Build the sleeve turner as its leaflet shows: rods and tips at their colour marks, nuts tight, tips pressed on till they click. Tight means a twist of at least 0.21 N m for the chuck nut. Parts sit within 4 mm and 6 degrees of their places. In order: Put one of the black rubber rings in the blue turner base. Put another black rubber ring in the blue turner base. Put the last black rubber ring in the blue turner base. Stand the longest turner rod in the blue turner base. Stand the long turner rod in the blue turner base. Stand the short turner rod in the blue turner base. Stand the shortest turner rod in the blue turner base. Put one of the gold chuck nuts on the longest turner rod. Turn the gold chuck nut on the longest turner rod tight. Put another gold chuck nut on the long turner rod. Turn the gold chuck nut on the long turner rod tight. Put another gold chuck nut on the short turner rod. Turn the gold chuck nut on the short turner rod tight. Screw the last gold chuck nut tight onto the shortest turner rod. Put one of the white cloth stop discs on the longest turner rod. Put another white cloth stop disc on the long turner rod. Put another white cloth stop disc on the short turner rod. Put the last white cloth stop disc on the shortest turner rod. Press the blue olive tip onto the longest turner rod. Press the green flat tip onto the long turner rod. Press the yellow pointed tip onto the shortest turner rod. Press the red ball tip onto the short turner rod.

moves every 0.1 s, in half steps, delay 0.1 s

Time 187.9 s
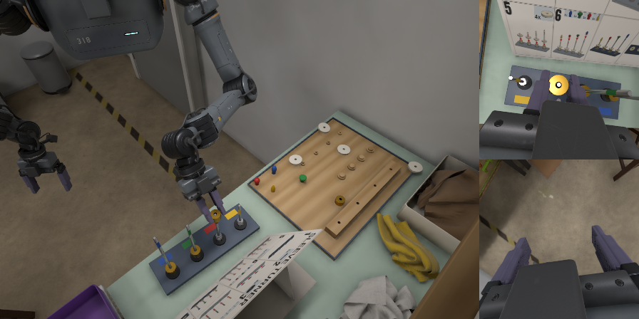C551 R345703391502597475400500494094e274608414 L483679350538578450420500440029e499658457

L502540501
L502558501
L503572499
L501578498
L498568499e516488495
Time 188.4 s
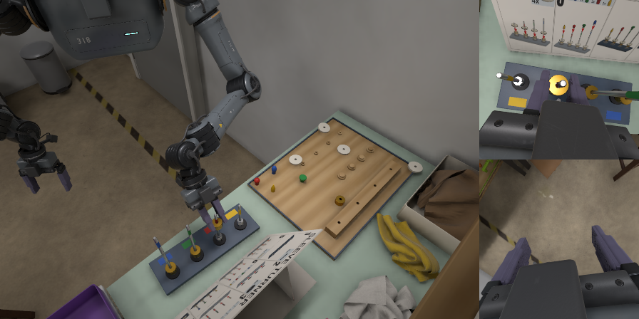C551 R346703391502597475400500494094e274608414 L483692350538578450420501440029e503657458

L500550500
L502534501
L499524502
L499512502
hold
